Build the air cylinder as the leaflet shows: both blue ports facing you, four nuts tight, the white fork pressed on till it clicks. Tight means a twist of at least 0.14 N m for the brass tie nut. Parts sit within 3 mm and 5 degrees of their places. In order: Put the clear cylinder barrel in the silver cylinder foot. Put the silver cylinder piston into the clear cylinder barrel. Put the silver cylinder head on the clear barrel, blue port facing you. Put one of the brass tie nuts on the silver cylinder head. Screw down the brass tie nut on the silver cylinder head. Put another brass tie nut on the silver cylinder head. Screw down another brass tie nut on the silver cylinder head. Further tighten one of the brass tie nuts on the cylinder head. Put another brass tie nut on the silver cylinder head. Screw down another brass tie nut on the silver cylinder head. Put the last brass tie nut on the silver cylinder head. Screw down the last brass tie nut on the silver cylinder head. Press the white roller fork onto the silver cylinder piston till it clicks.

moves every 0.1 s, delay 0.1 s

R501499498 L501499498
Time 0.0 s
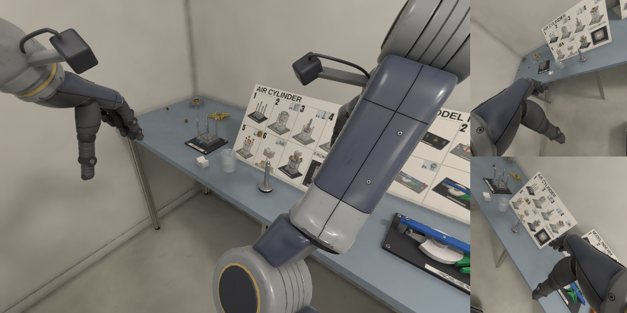C534 R546559334500600500526500596096t515488623i521606624m504606625r487607622l472604602e507571286 L449552331500600499474500403096t515512623i521394624m504394625r487393622l472396602e389556295 E515534

R501498499 L501497499
R501493499e500493500 L501492499e500494500
R501486498e500487500 L501486498e500487500
R501480498e500481500 L501480498e500482500
R501477498e501478501 L501477498e501479501
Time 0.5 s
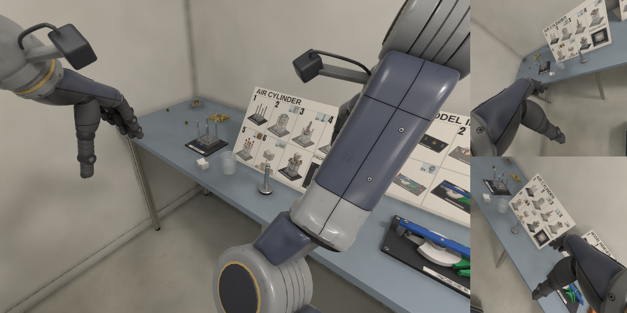C534 R546558334500600500526500596096t515488623i521606624m504606625r487607622l472604602e507571285 L449551331500600499474499403096t515512623i521394624m504394625r487393622l472396602e390556295 E515534

R501477499e501478501 L501476498e501479501
R501480499e501481501 L501480499e500482501
R501480499e500481500 L501480499e500481501
R500479498e500479500 L501479498e500480500
R500481498e500482500 L501480498e500482500
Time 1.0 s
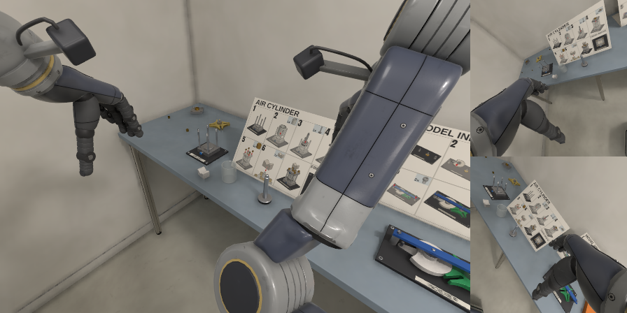C534 R546557334500600500526500596096t515488623i521606624m504606625r487607622l472604602e507570286 L449550331500600499474499403096t515512623i521394624m504394625r487393622l472396602e390556295 E515534

R501482498e500483500 L500482498e500484500
R501482499e500483500 L501483498e500484500
R501483499e500484500 L501483499e500484500
R501484498e500485500 L501483499e499485500
R501482498e500483500 L501482498e500483501
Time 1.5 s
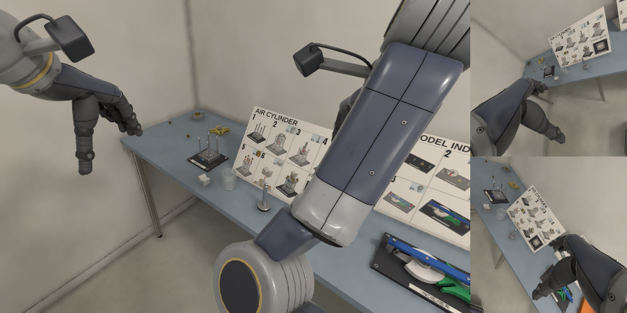C534 R546556334500600500526500596096t515488623i521606624m504606625r487607622l472604602e507569286 L449550331500600499474499403096t515512623i521394624m504394625r487393622l472396602e390555295 E515534

R501479498e500480500 L501479498e500481501
R501479498e500480500 L501478498e500480500
R501483498e500483500 L501482498e500483500
R501488499e499488499 L501488498e499488500
Le498493498
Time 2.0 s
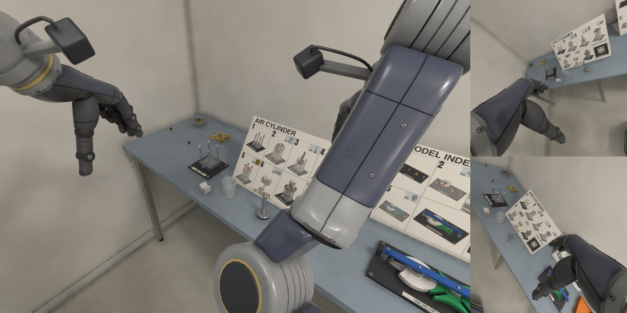C534 R546557334500600500526500596096t515488623i521606624m504606625r487607622l472604602e507570286 L449550331500600499474499403096t515512623i521394624m504394625r487393622l472396602e390555295 E515534

hold
hold
L501498499
hold
hold
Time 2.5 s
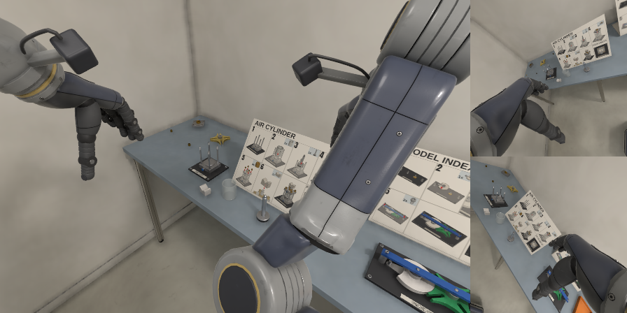C534 R546559334500600500526500597096t515488623i521606624m504606625r487607622l472604602e507571285 L449552331500600499474499403096t515512623i521394624m504394625r487393622l472396602e389556294 E515534

R502498498501500500500
R504497499502499500500
R507495501504499499500e507502505
R510492502505498499500e511503508
R513490502507497498500e512502508
